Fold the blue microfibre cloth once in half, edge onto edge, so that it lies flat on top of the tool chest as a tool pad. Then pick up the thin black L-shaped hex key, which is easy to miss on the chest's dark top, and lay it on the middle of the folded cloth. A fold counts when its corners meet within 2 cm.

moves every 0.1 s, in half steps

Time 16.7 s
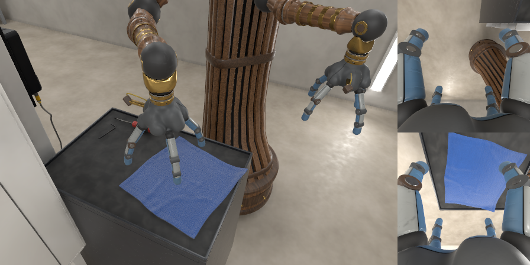C542 R480643386500600500594500535195t500390679i609500679m500609679r391500679e457578488 L617638433500600500406500465195t500610679i610500679m500390679r390500679e568574525

R502498504 L502498504
hold
R500496503
Re498502493 L500498503e499502494
Re498508493 Le498506493
Re498510493 Le498508493
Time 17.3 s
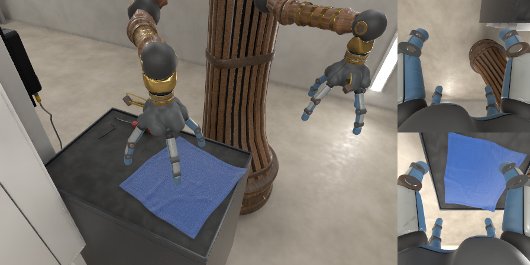C542 R480643386500600500594500535195t500390679i609500679m500609679r391500679e456580488 L617638433500600500406500465195t500610679i610500679m500390679r390500679e568575525

Re496510492 Le498510490
Re495512491 Le498512490
Re495514491 Le498514490
Re495516491 Le496514489
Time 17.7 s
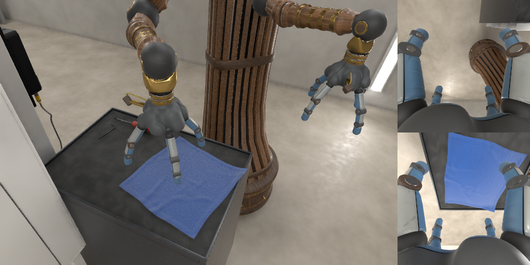C542 R480643386500600500594500535195t500390679i609500679m500609679r391500679e455583487 L617638433500600500406500465195t500610679i610500679m500390679r390500679e567578524

R502496504e495518491 L502496504e496516489
Re493520489 Le496520489
Re495522488 Le496520486
Re493524486 Le494522485
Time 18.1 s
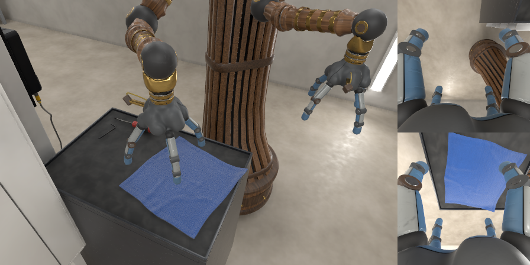C542 R480643386500600500594500535195t500390679i609500679m500609679r391500679e454588486 L617637433500600500406500465195t500610679i610500679m500390679r390500679e566583523

Re493522486 L502498501e494522485
Re493522486 Le496522486
Re493522486 Le496522486
Re494524485 Le494522485
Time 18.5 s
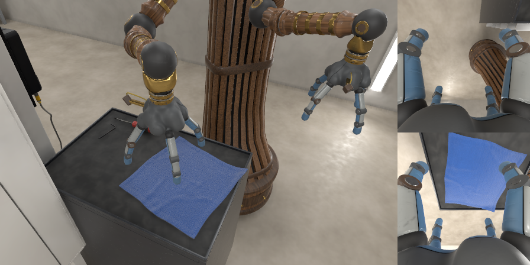C542 R480643386500600500594500535195t500390679i609500679m500609679r391500679e452594485 L617637433500600500406500465195t500610679i610500679m500390679r390500679e564589520

Re494524485 Le494522485
Re494522485 Le497522485
Re494522485 Le497522485
Re494522485 Le496522486
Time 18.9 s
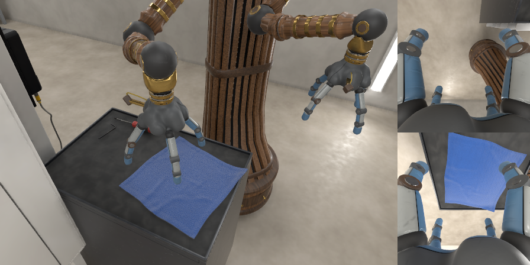C542 R481643386500600500594500535195t500390679i609500679m500609679r391500679e450600483 L617637433500600500406500465195t500610679i610500679m500390679r390500679e563594518

Re494522485 Le497522485
Re494522485 Le497520485
Re494522485 Le497520485
Re494520485 Le497520485
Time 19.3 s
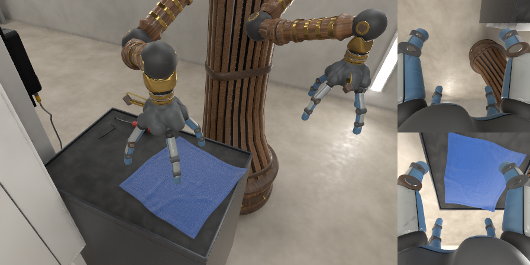C542 R480643386500600500594500535195t500390679i609500679m500609679r391500679e449605480 L617637433500600500406500465195t500610679i610500679m500390679r390500679e562599515

Re494520485 Le497518485
Re496520483 Le497518485
Re494518485 Le497520485
Re489512485 Le497518485
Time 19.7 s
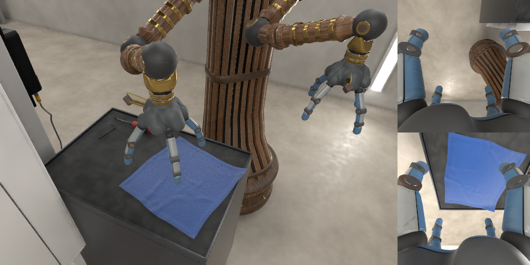C542 R481643386500600500594500535195t500390679i609500679m500609679r391500679e447610478 L617637433500600500406500465195t500610679i610500679m500390679r390500679e561604513

R500498503e486506486 Le494514485
Re485504487 L502500504e492508485
Re485504487 Le489506485
Re486506486 Le492506485
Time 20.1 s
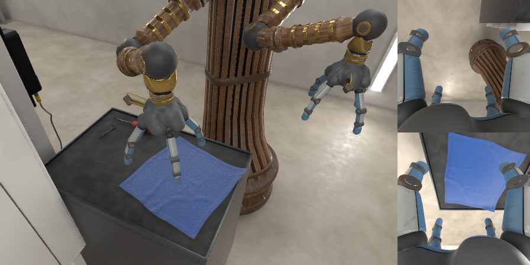C542 R480643386500600500594500535195t500390679i609500679m500609679r391500679e443611476 L617638433500600500406500465195t500610679i610500679m500390679r390500679e559607510

Re489506488 Le493504486
Re492502491 Le493502489
Re494502492 Le495500493
Re495500493 Le497500495
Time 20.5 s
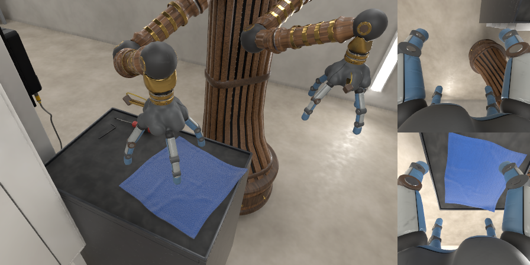C542 R480643386500600500594500535195t500390679i609500679m500609679r391500679e441612474 L617638433500600500406500465195t500610679i610500679m500390679r390500679e558608508

R502500504e497500495 Le497500495
Re498502496
hold
hold
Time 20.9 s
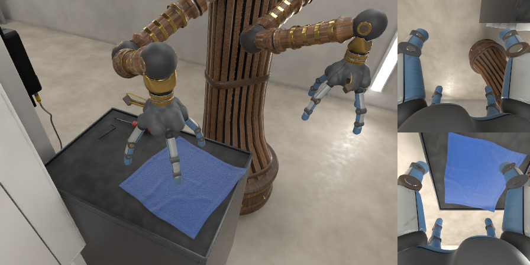C542 R480643386500600500594500535195t500390679i609500679m500609679r391500679e440613474 L617637433500600500406500465195t500610679i610500679m500390679r390500679e557608507

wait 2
Li503500499r497500499
Li514500494r486500494
Li519500491r481500491
Li523500487r477500487
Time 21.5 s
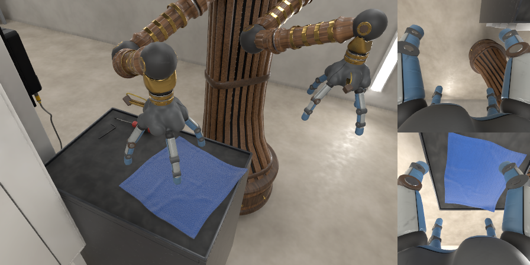C542 R480643386500600500594500535195t500390679i609500679m500609679r391500679e440613474 L617638433500600500406500465195t500610679i618500676m500390679r382500676e557608507

Li517500489r483500489
Li515500490r485500490
Li510500492r490500492
Li507500494r493500494
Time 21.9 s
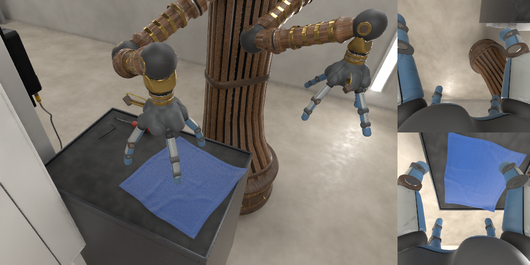C542 R480643386500600500594500535195t500390679i609500679m500609679r391500679e440613474 L617638433500600500406500465195t500610679i644500660m500390679r356500660e557608507

hold
Ri504500499r496500499 Li503500497r497500497
Ri514500494r486500494 Li503500497r497500497
Ri521500489r479500489 Li503500497r497500497
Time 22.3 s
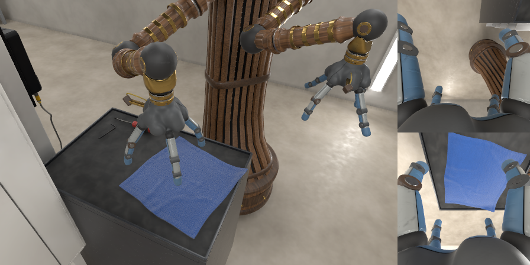C542 R480643386500600500594500535195t500390679i618500676m500609679r382500676e440613474 L617638433500600500406500465195t500610679i640500663m500390679r360500663e557608507

Ri524500486r476500486 Li503500497r497500497
Ri518500489r482500489 Li503500497r497500497
Ri513500491r487500491 Li503500497r497500497
Ri510500492r490500492
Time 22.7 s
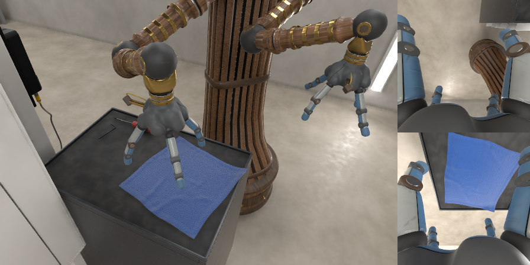C542 R480643386500600500594500535195t500390679i639500663m500609679r361500663e440613474 L617638433500600500406500465195t500610679i638500665m500390679r362500665e557608507

hold
Rt500501500m500499500 L500500503t500499500i509500492m500501500r491500492
R497502503500498500500t500507500m500494500e494494501 L486504504500512500500t500493500i509500492m500507500r491500492e484486507
R491510505500492500500t500512500m500488500e486490507 L466512506499530502500t500488500m500512500e462466520
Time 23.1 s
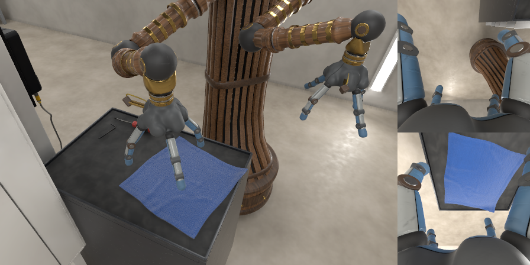C542 R480644386500600500593500537190t500395679i646500658m500605679r354500658e440612474 L615639433500600500404500472190t500605679i641500662m500395679r359500662e556607508

R482516509500488500500t500511500m500489500e479482516 L440518510499546502500t500489500m500511500e446452536
R477522512500486500500t500508500m500489500e471474523 L419522510500562500500t500492500m500511500e439442548
R474526512498484499500t500506500m500489500e470470524 L412526512500570500500t500494500m500511500e441438552
R475526511498482499500t500505500m500489500e471470523 L412528512499570502500t500495500m500511500e455464551
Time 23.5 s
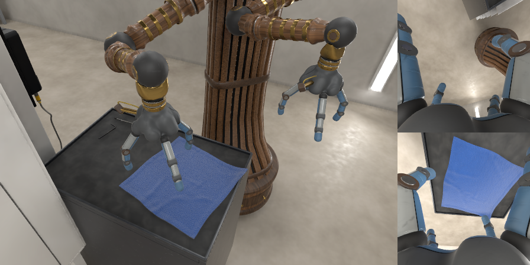C542 R474650388500600500588500548163t500407679i646500658m500590679r354500658e434607479 L597644435498600500402498520163t500593679i641500662m500410679r359500662e543595519

R477524509499484502500t500506500m500489500e472468521 L411528509499570502500t500494500m500511500e469490547
R477526509499484502500t500507500m500489500e475468521 L413530508499570502500t500493500m500511500e474498544
R475526511498484499500t500508500m500489500e476468519 L411528509500568503500t500492500m500511500
R473526511498484499500t500508500m500489500e481478520 L409528513500568503500t500492500m500512500
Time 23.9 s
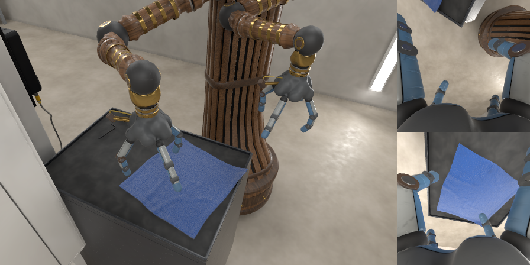C542 R469656389500600500582500557144t500415679i646500658m500578679r354500658e427599484 L579651437498600501422497563144t500585679i641500662m500422679r359500662e537594529

R475524511500484500500t500508500m500489500 L407530511497570503500t500492500m500512500
R475524511500486500500t500508500m500488500 L404530511498570506500t500492500m500512500
R475526511498486499500t500508500m500488500 L404530511499568504500t500492500m500512500
R475526511498486499500t500508500m500488500 L403528510499568504500t500492500m500512500e497516526
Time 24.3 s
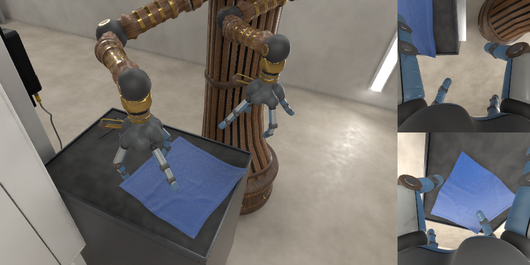C542 R463662391500600500574500567120t500425679i646500658m500564679r354500658e425600488 L557658439497600502467497594119t500575679i641500662m500436679r359500662e535601538

R475526511500486500500t500509500m500488500 L400530510498570506500t500491500m500512500e496512523
R475528511499486502500t500511500m500487500 L399530512496570507500t500489500m500512500e499514517
R475526511499486502500t500512500m500487500 L399530512498568506500t500488500m500513500e501514511
R475524511500488500500t500512500m500487500 L396532512498564506500t500488500m500513500e503512505
